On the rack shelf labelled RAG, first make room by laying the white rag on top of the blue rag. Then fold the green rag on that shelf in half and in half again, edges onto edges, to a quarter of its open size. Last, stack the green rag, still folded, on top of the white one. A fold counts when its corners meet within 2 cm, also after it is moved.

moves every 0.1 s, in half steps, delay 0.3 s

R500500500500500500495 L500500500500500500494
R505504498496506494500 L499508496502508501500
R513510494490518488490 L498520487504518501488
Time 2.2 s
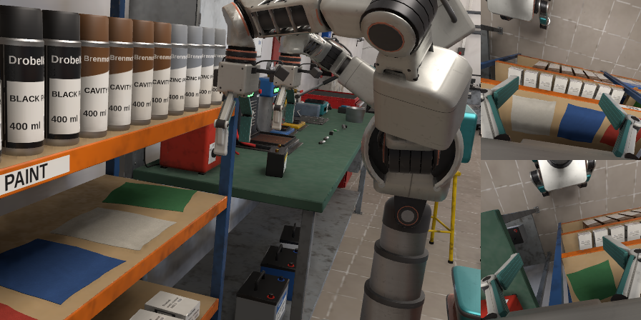C513 R537564635500600500469500405144e576512709 L502560522500600500469500405144e562490463

R519516490484528479500 L497532480505528504500
R522518487482532474495 L496536477507534505494
R522516487482534472500 L495536479506536506500
R522514487483536470494 L494532481506536506494
R521512484483536470500 L492530482505536508500
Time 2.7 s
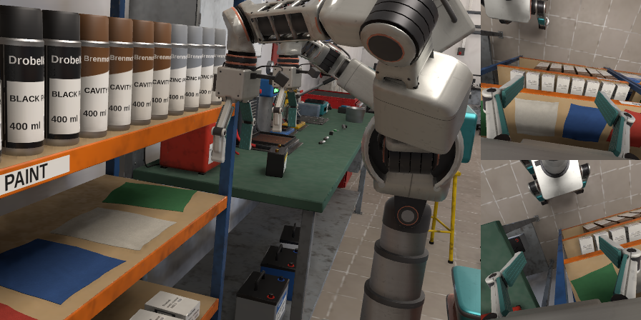C513 R539566634507600494460497408131e575515711 L502564520499600502460501408129e562493460

R521510484485536471494 L491528484507534511494
R519510483488536470500 L490526486507534511500
R519508483488536470494 L490524488506534513495
R517506483489536471500 L488522491506534513500e496572464
R514506484492538469494 L486522493505534515494e495574468
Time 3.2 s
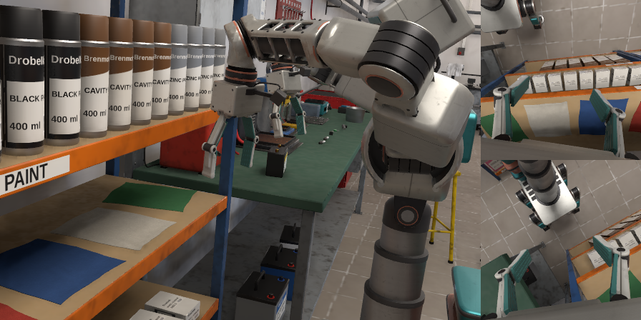C513 R544569631523595479438498421117e573524714 L501570517495600507438503421115e561506450

R513504481494538470500 L486520493505534515500e496574471
R511504481496538469494 L486520493503532516494e497572473
R509504480498538470500 L486520493503532516500e498572476
R508504479500538470493 L485520495502532518494e499574478
R506504477504538472500 L484520496504532518500e501576481
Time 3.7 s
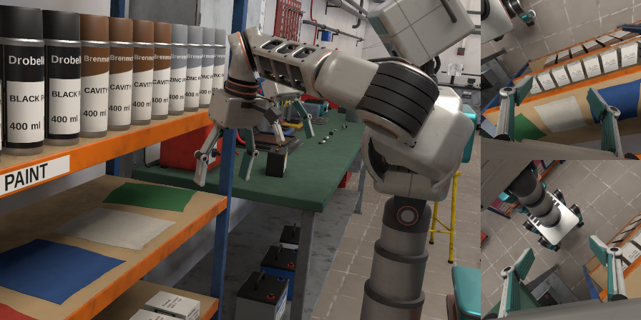C513 R547570628535587466420508440102e572533716 L498574515488598514421499438101e560521443

R506504477506538472493 L484520496504532518493
R504504476508538473500 L484520498501532520500
R502504477510540474494 L484522498501532520494
R500506477513540475500 L481520499501532520500
R498508476515540476494 L481520499501530520493
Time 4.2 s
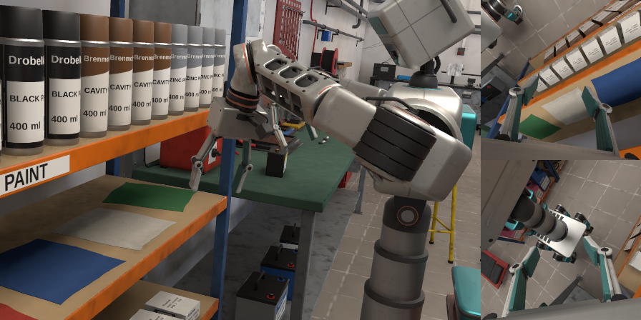C513 R548571623542580457411527463086e570539717 L495578514479596520410490457086e560536438

R496510477517538476500 L481520499499530521500
R493510478517538476493 L483520500498530523493
R490512481518540479500 L480520501498530523500
R488512481520540480494 L480522503498530523493
R485514482519540482500 L480522503496528522500
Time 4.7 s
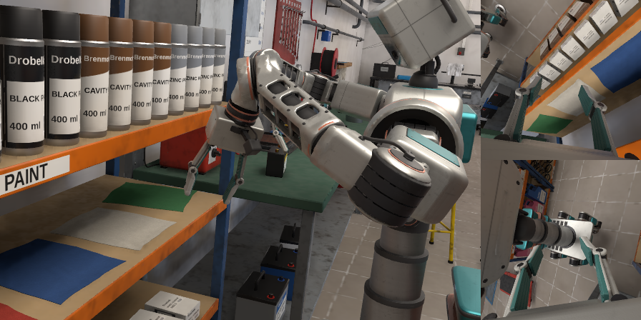C513 R548572619543577453411544492070e569542715 L491582514471592526405477478069e560552436

R483514483521540482494 L480522503496528524492
R479516486523540483500 L479522505494528523500
R478518485523540485494 L479522505494528523493
R477518487524538485500 L478522507494528523500
R477520487524538487494 L478522507493526525492
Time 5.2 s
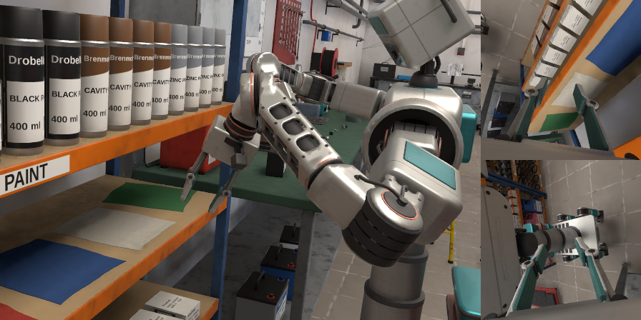C513 R546575615541578453420555522056e567542713 L487587514463588531408462498052e561568438

R476520489525540490500 L476522508491526524500
R474522489527540491494 L475524510489526524495
R474522490528540493500 L474524512489526526500
R474522490527540495494 L474524512489524526500
R473524492529540498500 L474524514487524525500
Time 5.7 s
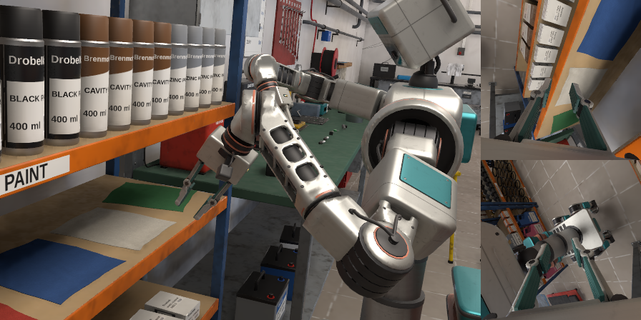C513 R541579612536582456435556552040e565540710 L483591515455582534417447517034e561583442

R472526494529538498500 L473522516485524524500
R470526495530538500500 L470524517485524524500
R470526495529538502500 L470524517485522524497
R472528496530538506500 L468524518483522524500
R471528498529538508497 L467522520480520525500
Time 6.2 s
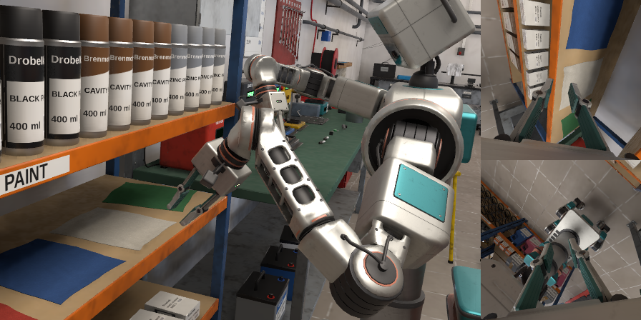C513 R535583611528589464455545577032e563536705 L478596518448577535431437536032e561595448

R470530500530536511500 L467524522478520524500e491548543
R468530501529536513500 L466524524478520524500e492548546
R465530502531536515500 L466524524477518522500e490544545
R464532504530534517500 L466522524477518522500
R464532506529532519500 L463522525475518521500
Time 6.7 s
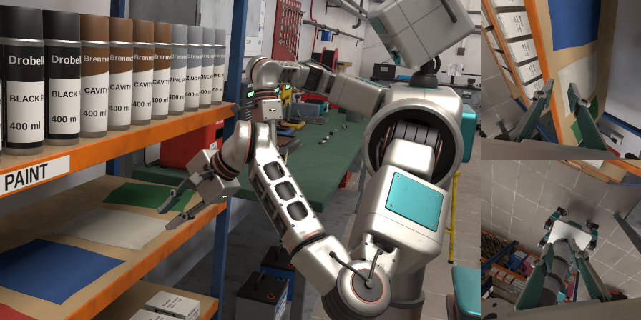C513 R529589610516596478476526594029e560531699 L471601522441573534449433554029e559605456

R462534510528532523500 L463522525475516523500
R460534511528530527500 L463522525473516522500
R457534514528530529500 L463520527473514522500e486526538
R454534515527528531500 L463520525472514519500e484522537
R451536518524524534500 L463520527470512519500
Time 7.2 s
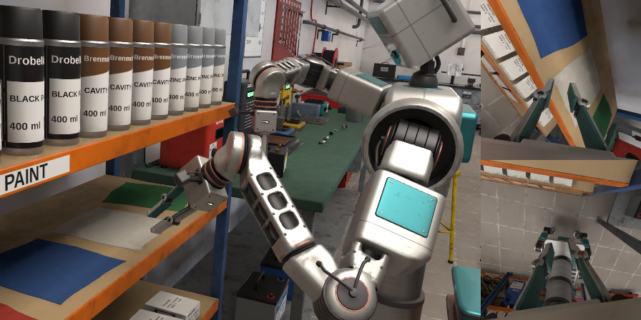C513 R522596611500600496498504600029e558526691 L464605527434569530466437570029e557613464

R446538521523522536500 L463520525470512519500
R444540524522518540500 L463520525470510519500
R439540527521514542500 L463518525470510519500
R434542529518510545500 L464518523468510518500
R429544532513504545500 L466516524469508516500
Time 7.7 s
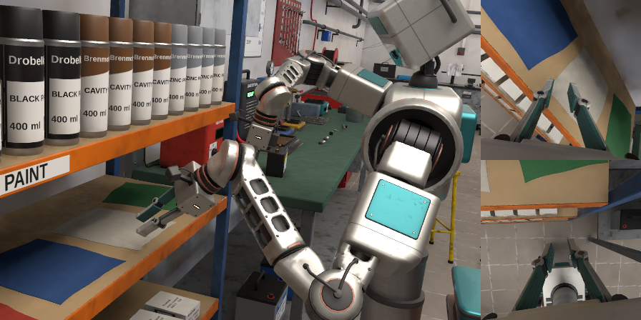C513 R512603615479597515517488598029e556523682 L456609532428565523481450584029e554617471

R422546533511500546500 L468516523469508516500e482506525
R414546537506492547500 L468514523469506516500e484506526
R404544542500486547500 L468514523467506516500e485504524
R394532551494482545500 L471512521467506516500e484500522
R389516560491480542500 L473510522467506516500e482500519
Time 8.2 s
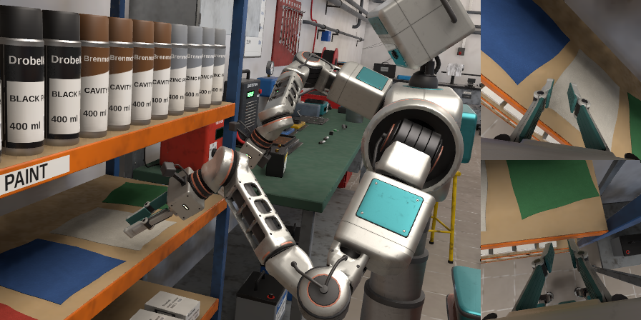C513 R498612621452584527526485595029e555524677 L449613537422561513491468594029e550618475

R386498567490478539500 L475510523467506516500e483500517
R387484572488476538500 L474508520467506516500e483498517
R409480563491480531500 L479504518474506514500e487498512
R444486543 L488502510482504508500
hold
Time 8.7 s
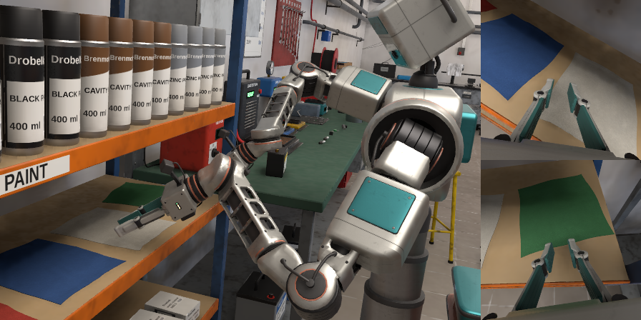C513 R477616631427567516518495598029e555533687 L443615541416554503498490599029e547618480

hold
hold
hold
hold
L500500500
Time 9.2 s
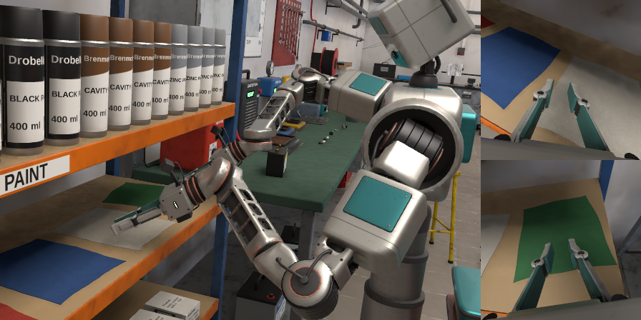C513 R467614638420559509511500599029e558538697 L441616542414550500500500600029e545618482

L500500500
L500500500
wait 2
L503520503500496500500
L505538508500494500500
L505548508
L504542506
L501528503
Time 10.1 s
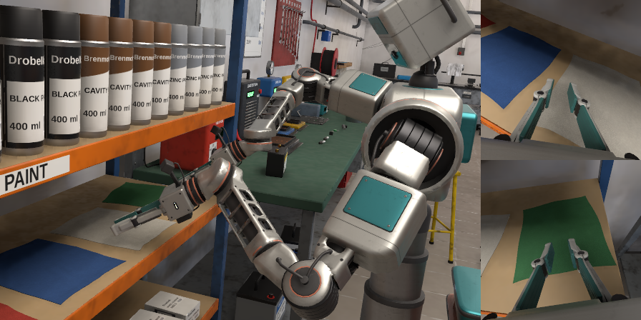C513 R467614638420559509511500599029e558538697 L441617543414550499499500600029e545618482

hold
hold
hold
L500506506501500498490
L500506511501500498490
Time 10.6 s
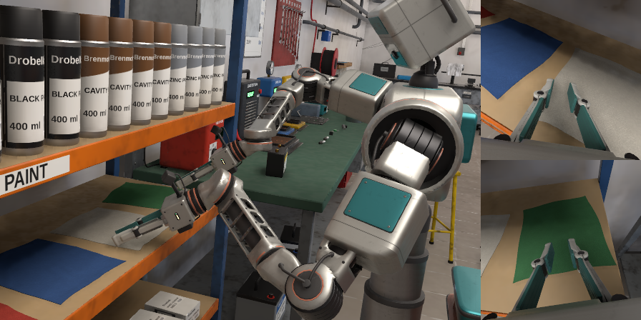C513 R467614638420559509511500599029e558538697 L442623544413550497497500600029e547620483

L499506515501500498490
L498506516501500498490
L500506517501500498491
L500506517500500500495
hold
hold
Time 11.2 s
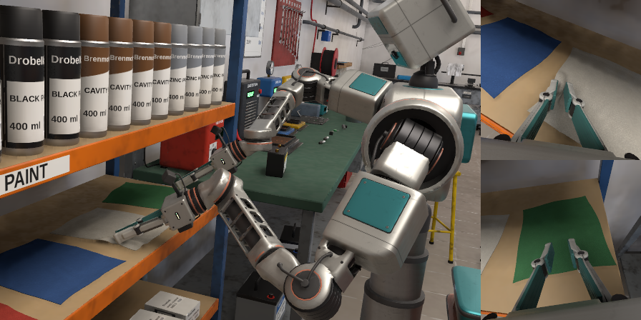C513 R467614638420559509511500599029e558538697 L442623545413550497497500600010e547621485

hold
hold
L498502499
L493482495500504500500
L488460487501508504500
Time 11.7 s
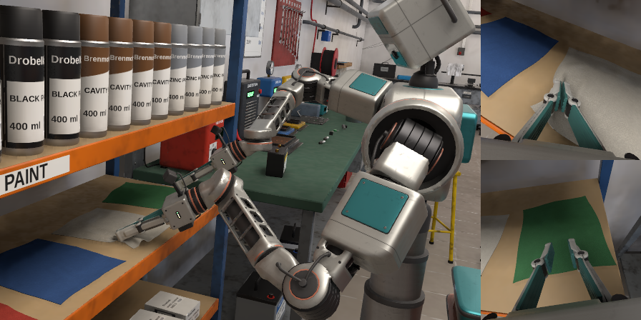C513 R467614638420559509511500599029e558538697 L442623547413549497497500600002e546621486

L476440472502512507500
L466438460501516509500
L448456445500522506500
L432476435501526504500e495430413
L417490423500528500500e495424415
L410494419500528500500e493422425
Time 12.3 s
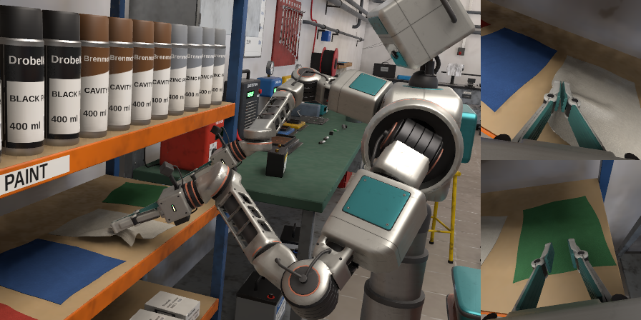C513 R467614638420559509511500599029e558538697 L439616544412547502502500600002e544617481

L408496413500526500500
L410496408502522501500
L419496400
L431498392501508503500
L448498385499500502500
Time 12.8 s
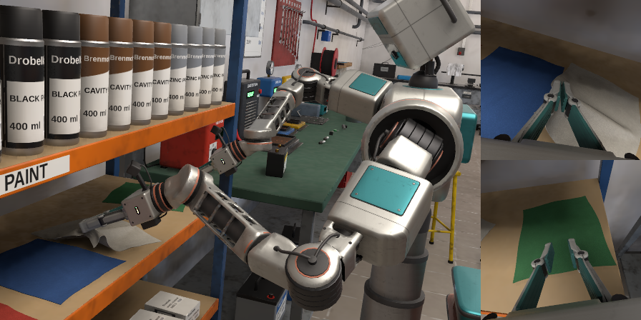C513 R467614638420559509511500599029e558538697 L423613530413546517520501598002e543602465

L465500379500492500500e512464468
L487500378500486500500e524472464
L504502378500480500500e535478462
L522516380501476498500e543480458
L531530386499476496500e547482460
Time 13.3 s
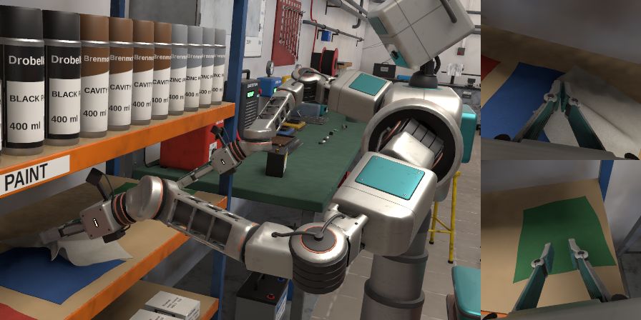C513 R467614638420559509511500599029e558538697 L410613508414546522525500597002e542590457

L532544405498478493500
L526548429498484493500
L518536457
L509522480499494497500
hold
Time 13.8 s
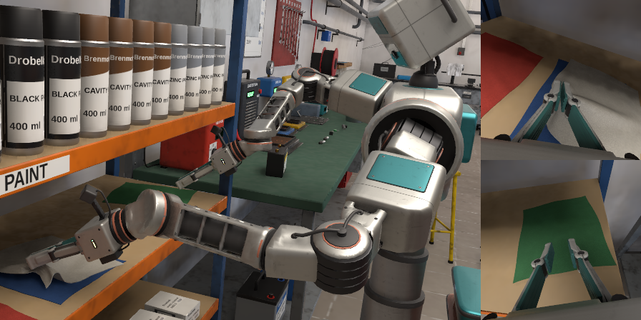C513 R467614638420559509511500599029e558538697 L414617485412547510511500599002e550586449

hold
hold
L500500500
hold
hold
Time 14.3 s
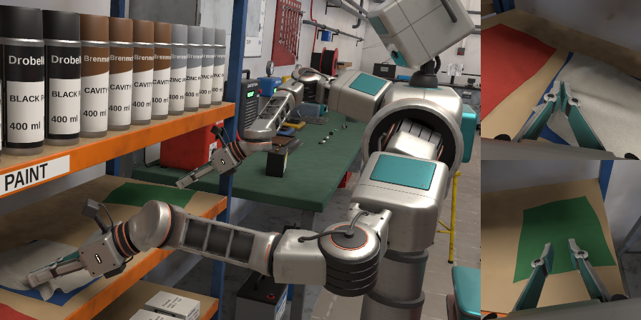C513 R467614638420559509511500599029e558538697 L416621480413549505506500600002e552586448

L499498502
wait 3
L500500500500500500507
L500498500500500500517
L500496500
L500494500500500500526
L500494500
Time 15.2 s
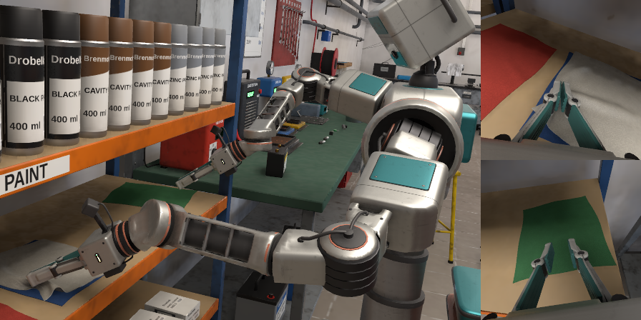C513 R467614638420559509511500599029e558538697 L416621480413549505506500600002e552586448

L500492500
L500480500
L500466506
L502464537
L503470573
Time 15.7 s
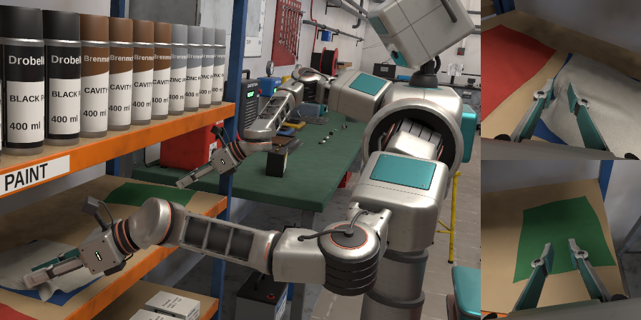C513 R467614638420559509511500599029e558538697 L416620480413549505506500600029e552586448

L503482608
L502488628501500498500e460558558
L503492637e456564569
L506492643501502498500e453562577
R500500500 L508494643500506500500
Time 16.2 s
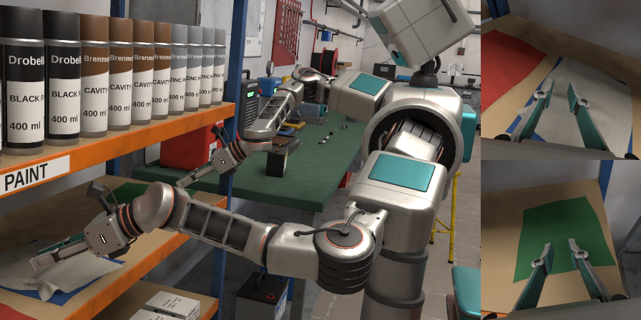C513 R467614638420559509511500599029e558538697 L416614489413549505506500600029e549587450

L508496643500512500500
L508498643500514500500
L509498646500516500500
L509500646500516500500e463532578
L509500646500518500500e464530581
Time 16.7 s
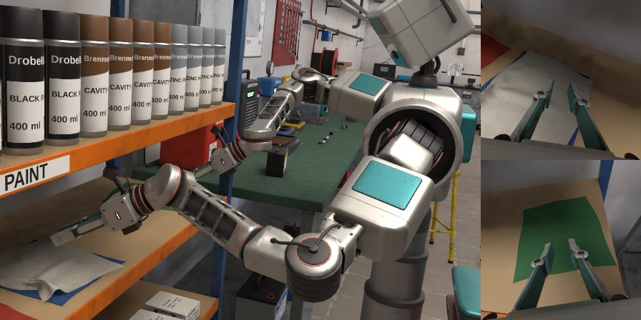C513 R467614638420559509511500599029e558538697 L417613517414550508509500600029e540598464

L509500644500518500500
L509500644500518500500
L511500645500516500500
L509500644500516500500
L509500644500516500500e472512590
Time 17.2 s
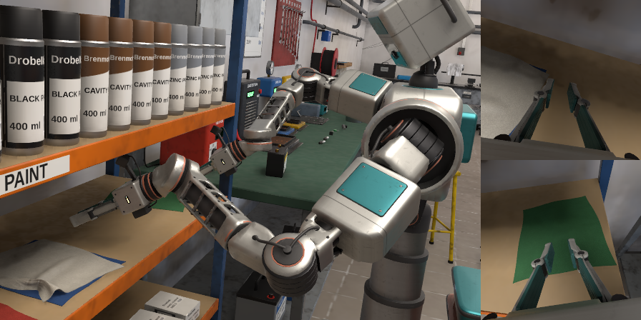C513 R467614638420559509511500599029e558538697 L418613546415550517520500598029e533604479

R500502500 L509500644500518500500e474510590
R498514499e496492488 L511500645500518500500
R499528497e492486476 L509500644502518501500
R497536497e488486468 L511500645502516501500
R498540495e487488465 L509500644500516500500
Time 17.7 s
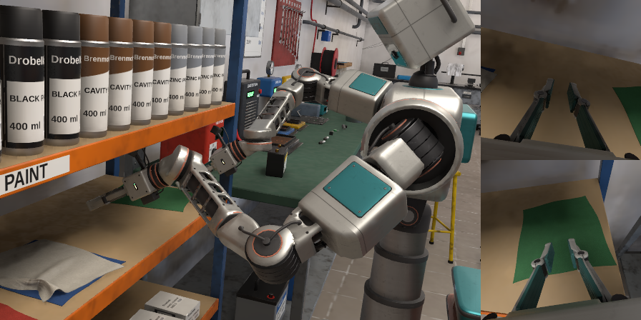C513 R467614638420559509511500599029e558538697 L420614575418551526531500595029e526607497

R499536497e489486466 L511500645500516500500
R500530500e491486471 L511500645499518502500
R500520500 L511502640500518500500
R500510500 L510504636500516500500
L512514624502512501500
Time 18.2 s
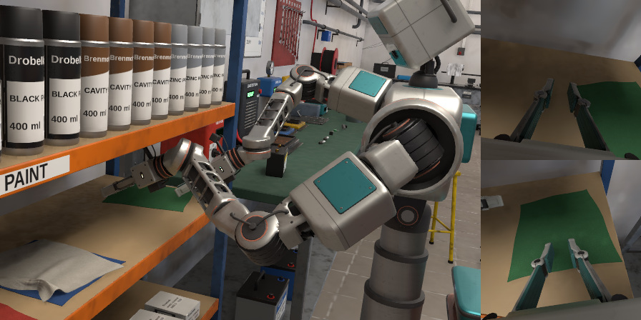C513 R467621637420559509511500599029e556535691 L422613604421551536541500591029e521606516

L514524609
L513536592
L512540577500502500500
L511542553
L506538530
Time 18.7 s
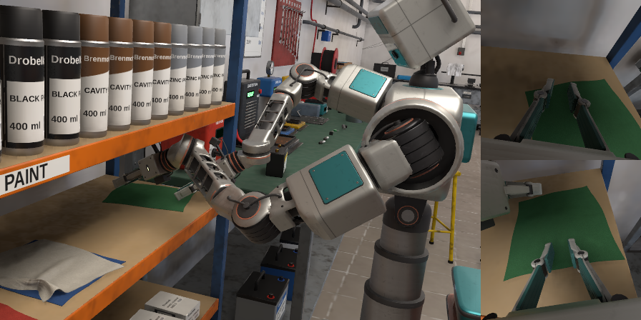C513 R467623637419559509511500599029e555534689 L424615630425550543550500587029e519601534

L502528511
hold
hold
L500506500
hold
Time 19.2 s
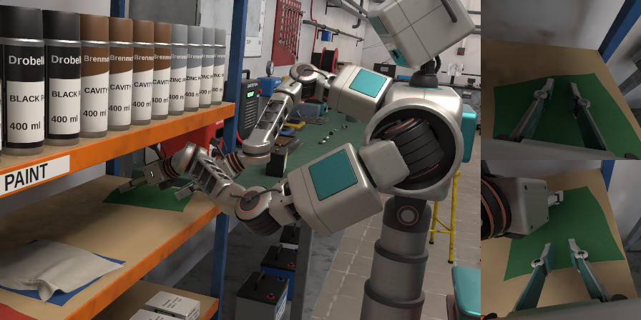C513 R467623637419559509511500599029e555534689 L425623641425550544551500586029e521601543

hold
R498504499500500500490 L498506499500500500490
R498506499500500500490 L497506501500500500490
R497508501500500500490 L496508501500500500490
R497508501500500500490 L496508501499500497490
R497508501501500498490 L496508499499500497491
R497508501501500498491 L496508499499500497492
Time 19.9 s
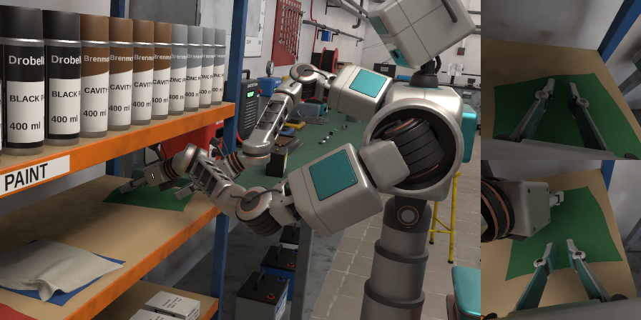C513 R467623637419558509511500599019e555534689 L425623641425549544551500586020e521601543

R500506500501500498495 L496506499500500500495
R500506500
hold
L499506497
hold
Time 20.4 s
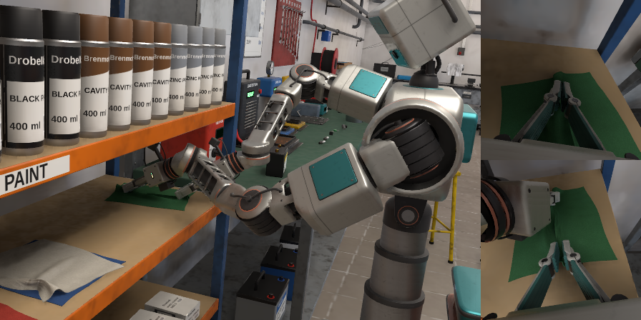C513 R466623637419558509511500599005e555535689 L425623641425550544551500586002e521601544

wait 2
R505490498 L504490495499502497500
R515474495 L513474492498504499500
R542452485499500502500e513442494 L538452482502512505500e501522449
R568432476500500506500e519402471 L566434475509520512500e507538417
R580422474501500509500e525380454 L579428469516524521500e515548399
R575418476502500511500e530380447 L575424470522524527500e520546397
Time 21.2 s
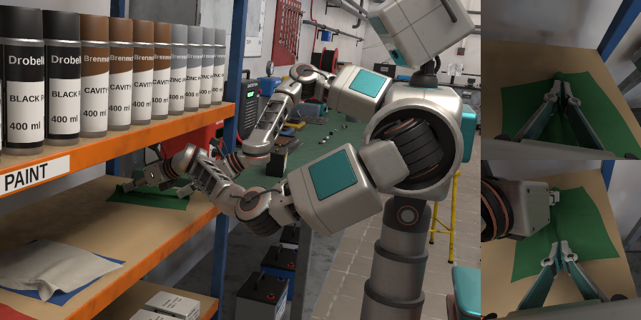C513 R467622637420559509511500599002e555534689 L426622641426550545552500586002e521601542

R557420483502500511500e532398458 L560424475526520533500e526542411
R543422488502500511500e531420473 L545424480528516536500e530540430
R524426485501500509500e528440482 L526430480528510534500
R509436482502500507500e521456484 L511440476527504531500
R495456466e508476473 L497462461520500522500
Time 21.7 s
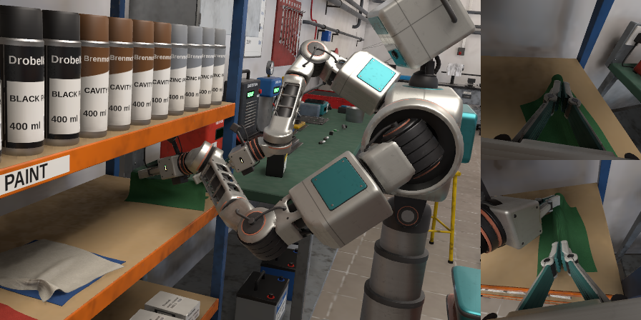C513 R480607633416553509510500599002e560514682 L439609636427535559563500578002e524609525

R485480448503498503500e492494457 L485484441512498509500
R477508423504496499500e476516436 L473506416503494492500
R470530408508492496500e467530426 L465526398497488478500
R470544408511484493500e466542441 L465536398497484467500
R472546418513476492500e467556469 L468542406499478461500
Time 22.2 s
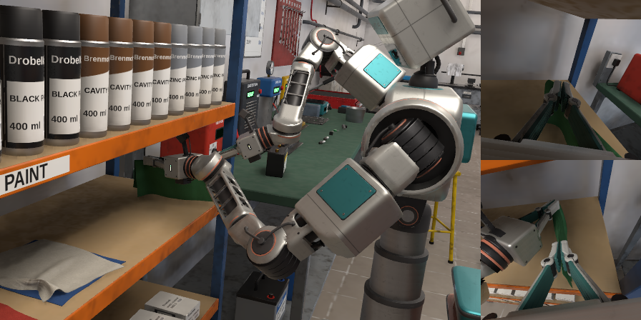C513 R482596628413549509510499600002e563505677 L442598630425512565566499575002e529615516

R475546429515470493500e472554488 L472542413502474460500
R476546438515468493500 L472542420504470461500
R476544444515468495500 L472540424505466463500
R475542451515468495500 L474538427505464468500
R474540454515468495500 L475538429506462470500
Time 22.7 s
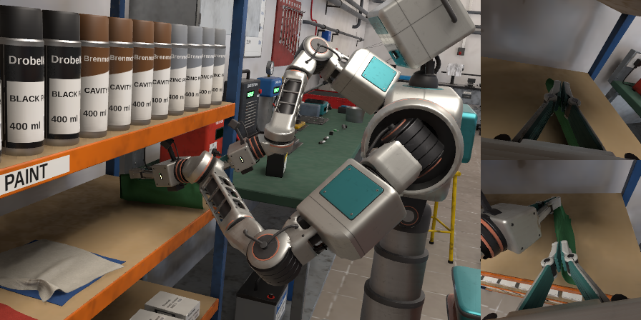C513 R477603611415552503499492600002e557514667 L435604611422527557555487582002e529613506

R472538460514468497500 L475538429508460473500
R472538460514468497500 L474536427510458474500
R472536464514468497500 L474534425513458477500
R472532466513468498500e488544510 L477532422514458479500
R469530469513468498500e487552519 L482530415515456482500
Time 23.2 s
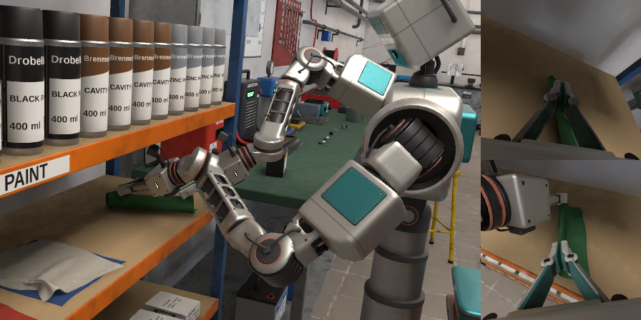C513 R471612600418556489475481595002e553523665 L429613594418544537526472592002e530615508

R466526471513468500500e487560525 L487526408514456484500
R465520472513466500500e489558526 L493520402515454488500
R473514475508468501500e491550524 L511516393509456493500
R479506475504472501500e496538524 L526508394505458498500
R489502483502480501500 L526504422503470499500
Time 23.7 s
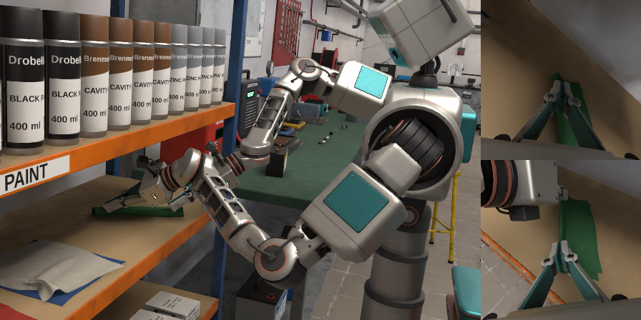C513 R465618594422558479456473586002e551530666 L426618579417552520498462592002e533618511

hold
R497500497
hold
hold
hold
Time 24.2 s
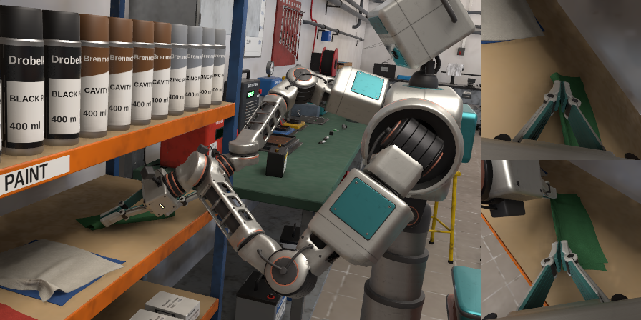C513 R461620589426559468443469576002e550537670 L429620562416554502475457587002e539623510

R503496497500500500510 L503496497498500499510
R506494494500500500522 L504494495498500499523
R507490492 L507490492
R508488490500500500513 L508488490500500500500
R508478490 L510476489
R510468491498502499500 L511464493500502500500e498500506
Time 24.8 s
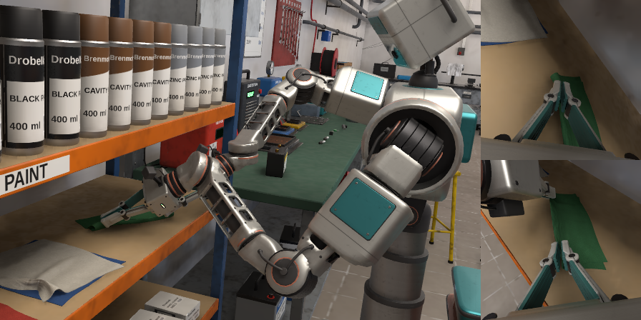C513 R462620589426559467442469576013e550537670 L429620561416555501473458587002e539623510

R516464504496510501500 L516464510495512502500
R522472523492520499500 L519472530490526505500
R525482543487530500500e506486524 L523486547483536506500
R527490555485538499500 L524494556480542508500
R531496562484542498500 L526498563480544508500
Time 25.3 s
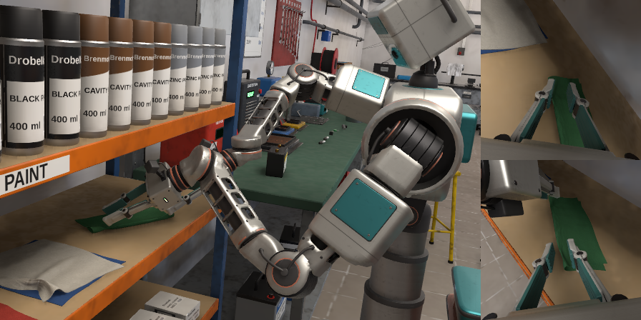C513 R464615587426559468443470577026e551533669 L431615560416554502475458587025e539623510

R532498565484544498500 L526500563480546508503
R531500567484544498500 L525500565480546508500
R531500567484544498500e505490510 L525500565480546508500
R531500567484544498500 L525500565479546510500
R531500567484546498500 L528498563479546510500
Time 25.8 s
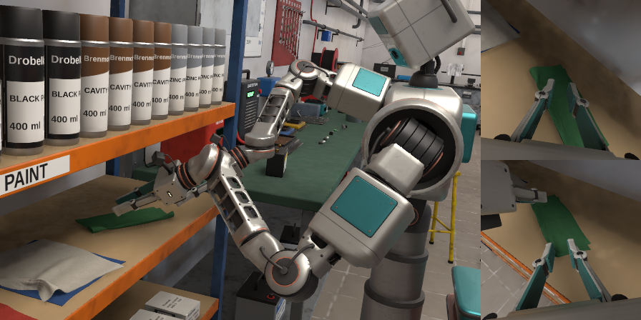C513 R469613598420557481464479591026e552531675 L436613570416551518502470595025e538621502

R531500567484546498500 L528500563480546508500e483474477
R531500567484546498500 L528500563480546508500e481474482
R531500567484544496500 L526500563480546508500e478472485
R532500563484542496500 L527502565480546508500e474470490
R524500545490530498500 L530506575483548505500e472470501
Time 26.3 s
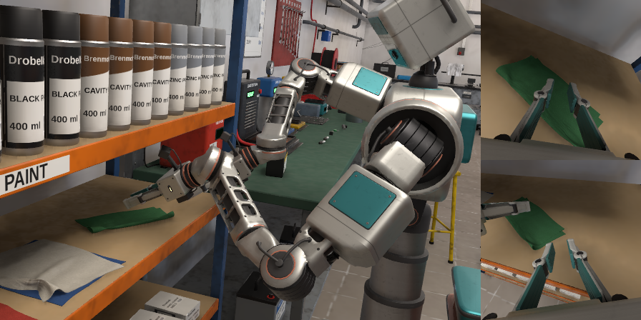C513 R475613611418557500493491599026e553530678 L441613583422551536533485593028e535616496

R515500524494518500500 L534512587485548501500e471472515
R505500510498508499500 L539520604488548498500e469476531
L543526611491546495500e469480544
L533522584493534495500e476488536
L520512550
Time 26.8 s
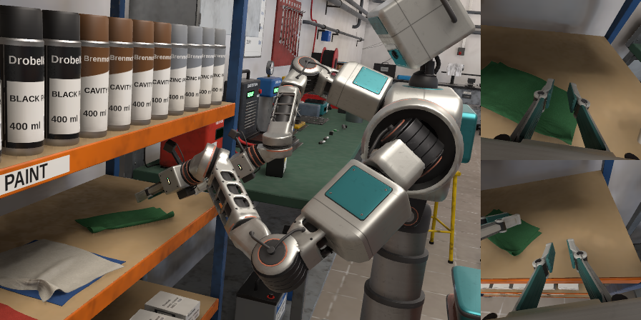C513 R481612622420559514518500598026e554528680 L447614598434553553562498579028e530611496

hold
hold
hold
hold
L501514498
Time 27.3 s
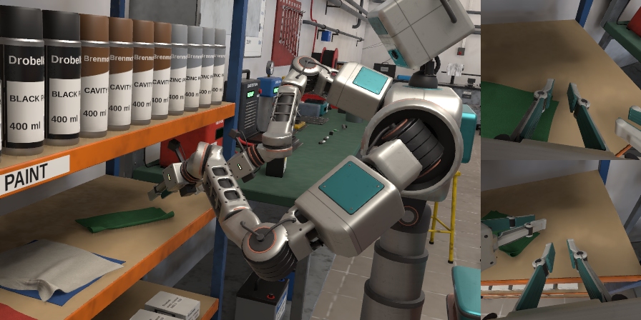C513 R481612622421559515519500598026e554528680 L453617612447558563577500564028e525608502

L501528496
L502536494
L501532496
L503520499
hold
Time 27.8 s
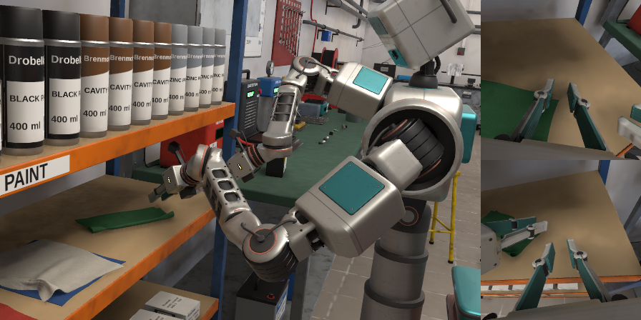C513 R481612622421559515519500598026e554528680 L453620612448558563577500564028e526609502

hold
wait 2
L506504502
L513504505
L517504506
L516504508
